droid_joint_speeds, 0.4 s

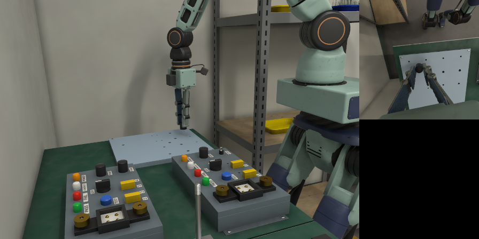R joints 22 34 -16 118 18 30 -60, 376 -249 55, 0 0 -100, -16 99 0, 23. Torso joints 380. Base. Camera 713 704 348, -31 -91 -28, -94 33 -3

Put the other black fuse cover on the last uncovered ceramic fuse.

[-0.14, -0.39, 0.24, 0.26, -0.39, 0.08, -0.83, 1.00, 0.001, 0.000, 0.000, 0.000]
